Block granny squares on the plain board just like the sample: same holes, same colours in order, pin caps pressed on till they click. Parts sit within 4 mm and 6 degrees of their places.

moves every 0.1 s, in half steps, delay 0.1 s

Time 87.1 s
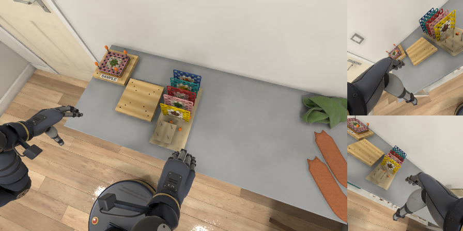C569 R491620250500600500536500593096t515488623i521606624m504606625r487607622l472604602e531583162 L396632289500600500465500407096t515512623i521394624m504394625r487393622l472396602e346646239

hold
B503500495
B512500482
B524499465
R506504504 L507502506 B535498450
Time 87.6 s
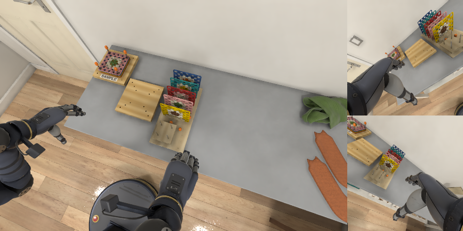C569 R494619248500600500539500592096t515488623i521606624m504606625r487607622l472604602e532583161 L401632291500600500461501408096t515512623i521394624m504394625r487393622l472396602e348646242

B543498440
B547497434
R502500499 B547497432
B544497437
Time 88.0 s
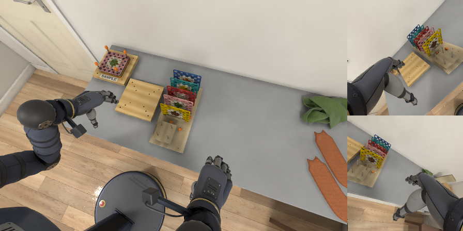C569 R518620245500600500557500582096t515488623i521606624m504606625r487607622l472604602e536583150 L436633306500600500443500418096t515512623i521394624m504394625r487393622l472396602e375646269

B538498447
B528499460
B517499476
R493496498
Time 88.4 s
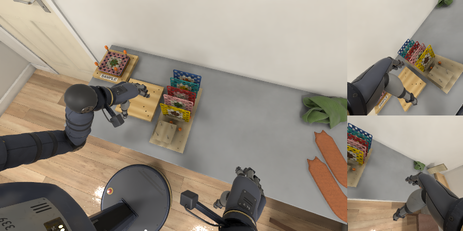C569 R532620240500600500566500575096t515488623i521606624m504606625r487607622l472604602e537583144 L457633311499600500433500425096t515512623i521394624m504394625r487393622l472396602e391646281

R492496499 L492498497
hold
L497500500
hold
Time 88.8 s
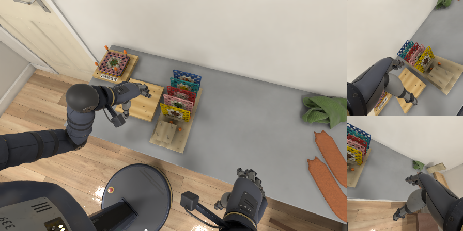C569 R531619240500600500567500574096t515488623i521606624m504606625r487607622l472604602e537583144 L457632311500600500433500426096t515512623i521394624m504394625r487393622l472396602e392646282

hold
hold
hold
hold
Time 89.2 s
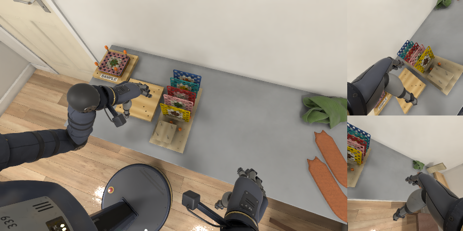C569 R531620240500600500567500574096t515488623i521606624m504606625r487607622l472604602e537583144 L457632311500600500433500426096t515512623i521394624m504394625r487393622l472396602e392646282

R500500500
hold
Li499500500m500513500r500505501
Li496500500m500539491r500528499l501515506
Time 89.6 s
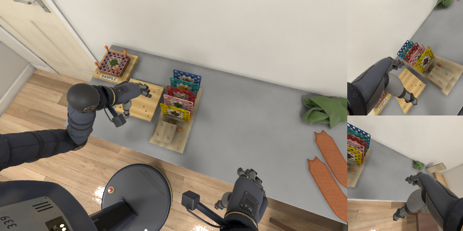C569 R532620240500600500567500574096t515488623i521606624m504606625r487607622l472604602e537583144 L457633311500600500433500426096t515512623i521394624m504396625r487394622l472396602e392646282

Li495500500m501557468r501560478l505546502
Li495500500m502548453r502560452l507564478
Lm502525459r504536447l506549454
Ll503521458
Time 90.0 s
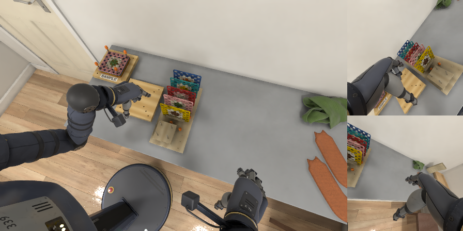C569 R531620240500600500567500574096t515488623i521606624m504606625r487607622l472604602e537583144 L457633311500600500433500426072t515512623i516395624m505454588r490458590l477453596e392646282

Ll500500478
Lm500500498l500499493
Lr500500499l500499497
L502498499l501500497
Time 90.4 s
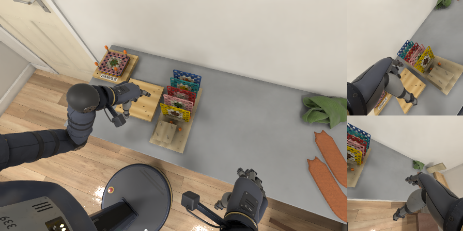C569 R531620240500600500567500574096t515488623i521606624m504606625r487607622l472604602e537583144 L457633311500600500433500426071t515512623i515395624m506457575r490460567l478461562e392646282

L512494495500502497500e504496510
L528486489503504495500e507490523
L542478485503506492500e510482536
L554474474504510489500e514476549
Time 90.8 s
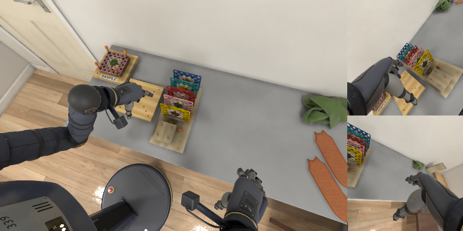C569 R531620240500600500567500574096t515488623i521606624m504606625r487607622l472604602e537583144 L463630309503600502431504428072t515512623i515395624m506457575r490460566l479461560e394644287

L561472466504512489500e516468558
L562476459502512490500e518460566
L561482455501512492500e518450572
L552492453499510493500e515442575
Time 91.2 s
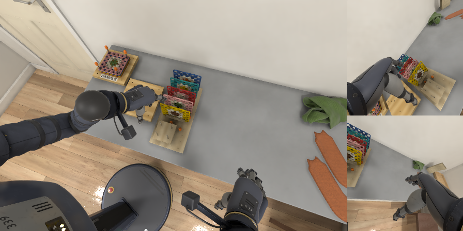C569 R531620240500600500567500574096t515488623i521606624m504606625r487607622l472604602e537583144 L475625301510599503426510433072t515512623i515395624m506457575r490460566l479461560e397638297

L541504459497506497500e510434576
L529518467496502501500e508430573
L516528478497496505500e504426568
L503536492497492508500e500424561
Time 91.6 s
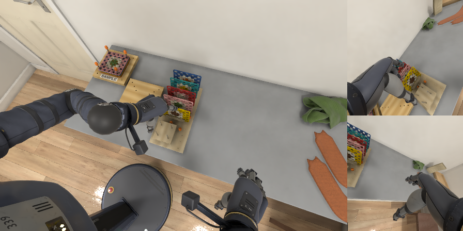C569 R531620240500600500567500574096t515488623i521606624m504606625r487607622l472604602e537583144 L483627293511599502424510436072t515512623i515395624m506457575r490460566l479461559e400625312

L494538505497488508500e493426553
L488538516497484508500e491432545
L483534523497482508500e490440538
L481530524497484508500e491448529
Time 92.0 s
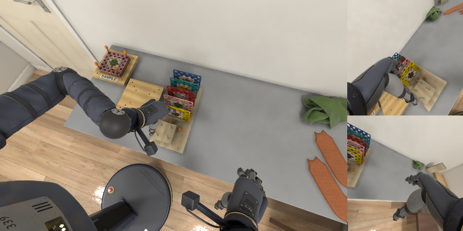C569 R531620240500600500567500574096t515488623i521606624m504606625r487607622l472604602e537583144 L480636295503600501432503427072t515512623i515395624m506457575r490460566l479461559e400606326

L484522524497486505500e491460521
L487514519498490504500e493472514
L492508509500494503500e498486507
Le500494503
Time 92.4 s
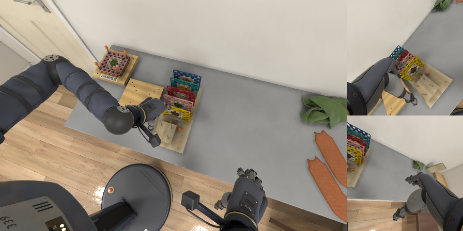C569 R531620240500600500567500574096t515488623i521606624m504606625r487607622l472604602e537583144 L478640299500600500438500422072t515512623i515395624m506457575r490460566l479461559e398600329

hold
hold
hold
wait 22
L495530510502500499500t500494502i500512502
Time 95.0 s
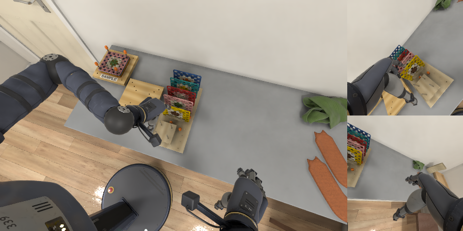C569 R531620240500600500567500574096t515488623i521606624m504606625r487607622l472604602e537583144 L478640299500600500438500421072t515512623i515395624m506457575r490460566l479461559e398600329

L490562519505500496500t500488502i500517502
L485584526506500495500t500489501i500516501
L484590527508502493500t500489500i500511500e459528493
L484584524506502495500t500491499i500511500
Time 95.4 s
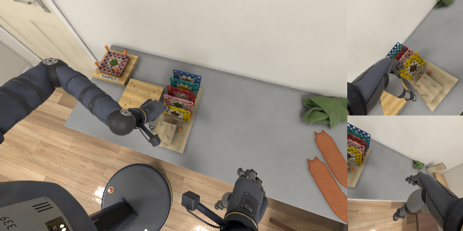C569 R531620240500600500567500574096t515488623i521606624m504606625r487607622l472604602e537583144 L476653304502600503438504422052t515501625i515412626m506457575r490460566l479461559e391606328

L484570522t500490500i500512500
L488548513502500499500t500488500i500511500
L492530507t500488500i500512500
L497514503t500490500i500511500
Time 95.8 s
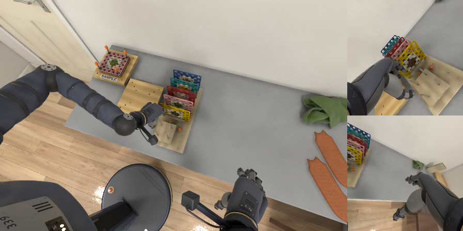C569 R531620240500600500567500574096t515488623i521606624m504606625r487607622l472604602e537583144 L473666308504600506438507422036t515491625i515424626m506457575r490460566l479461559e386609327

L500504500t500491500i500506500
Lt500491500i500504500
Lt500497500
Lt501490498i502514497m500500498r500500498l500500499
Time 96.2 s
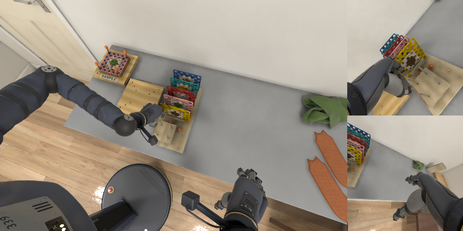C569 R531620240500600500567500574096t515488623i521606624m504606625r487607622l472604602e537583144 L473668308504600506438507422019t515479625i515433626m506457574r490460566l479461559e386610326

Lt500498500i500501500m500499500r500500499l500501500
L500506500t500493499i500506499m500500499l501500500
L500524503t499499501i498494501m500500501r500500501l500500501
L500536503i499496500
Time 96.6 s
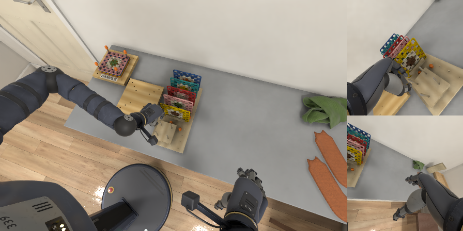C569 R531620240500600500567500574096t515488623i521606624m504606625r487607622l472604602e537583144 L473668308504600506438507422011t516473624i516438625m506456574r490460565l479461559e386610326

L501532502e502508496
L501520502e503502497
L501510502e502502499
Le500502500
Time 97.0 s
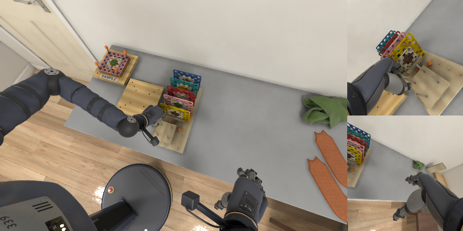C569 R531620240500600500567500574096t515488623i521606624m504606625r487607622l472604602e537583144 L473675308504600506438507422011t515472625i515435625m506456574r490460566l478461560e386612325

hold
hold
Lt500494500i500504501
hold
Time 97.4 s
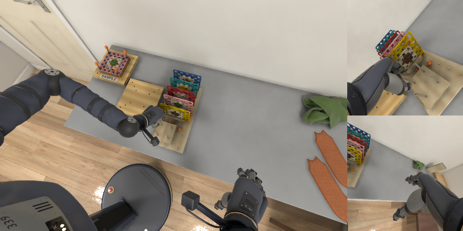C569 R531620240500600500567500574096t515488623i521606624m504606625r487607622l472604602e537583144 L473675308504600506438507422011t515472625i515435625m506456574r490460566l478461560e386612325

Lt500494500i501505500
Lt500494500i501508500
Lt500495500
Lt500495500i501507500
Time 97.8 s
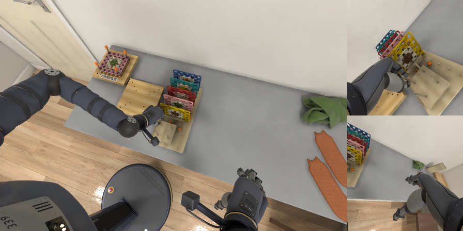C569 R531620240500600500567500574096t515488623i521606624m504606625r487607622l472604602e537583144 L473675308504600506438507422000t515463625i516443626m506456574r490460566l478461560e386612325

Lt500494500i501507499
Lt500496498i501506498
Lt501492497i502509497m500500498r500500498l501500498
Lt501490496i502511496m500500497r500500497
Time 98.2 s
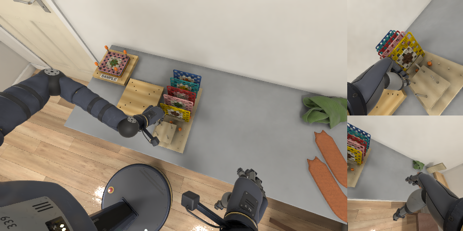C569 R531620240500600500567500574096t515488623i521606624m504606625r487607622l472604602e537583144 L473675308504600506438507422000t515462625i516445626m506456574r490460566l478461560e386612325

L500492500t501489496m500500497l501500497
L500472500i501511496m500500497r500500497l501500497
L500454500m500500497r500500497
L502448499t502493498i501508497m500500497r500500497l500500498
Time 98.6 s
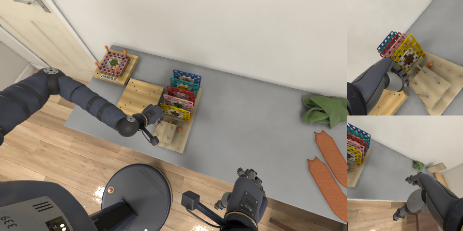C569 R531620240500600500567500574096t515488623i521606624m504606625r487607622l472604602e537583144 L473671308504600506438507422000t515461624i517446626m506456570r490460563l479461556e386611325

L502454499t502495499i501505498m500500497r500500497l500500498
L500464500m500500497r500499498l500499498e502482509
L500478500t501494498m500500499l500499499e501486507
L499490498l500499500e501492504
